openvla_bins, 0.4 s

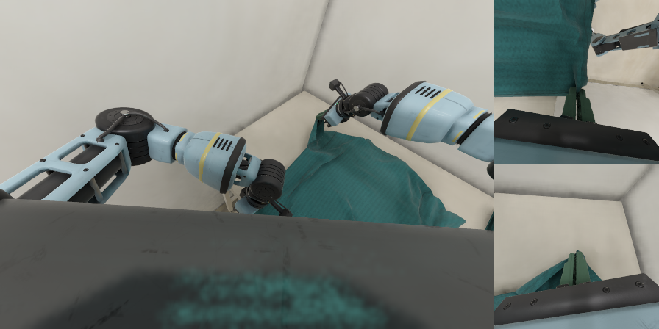R 297 -196 668, -21 -7 98, 65 -75 9, 2. L -2 159 525, -24 60 76, -72 42 -55, 5. Base. Camera 1371, 0 -53 -85

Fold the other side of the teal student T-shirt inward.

113 122 152 131 110 133 0 125 127 133 131 132 125 16 128 128 128
